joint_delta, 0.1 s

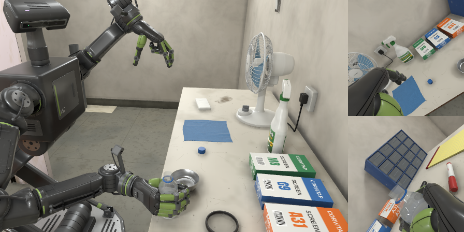R joints 36 62 -60 116 149 68 6, 566 -326 74, 95 31 -3, 31 -95 2, 2, tips 17 42 119, 20 58 122, 4 61 123, -12 63 122, -28 68 109. L joints 132 17 -85 93 95 -96 76, 426 0 330, 0 0 -100, -100 0 0, 96, tips 15 12 123, 23 -106 124, 6 -106 125, -10 -40 66, -21 -39 60. Torso joints 279. Camera 593 -877 540, -10 90 -42, 99 11 1

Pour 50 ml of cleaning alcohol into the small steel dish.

R500500500500500500501498t501516494i500489497m500496499r500497500l501496500 Lt500500500i500500500m500500500r500500500l500500501
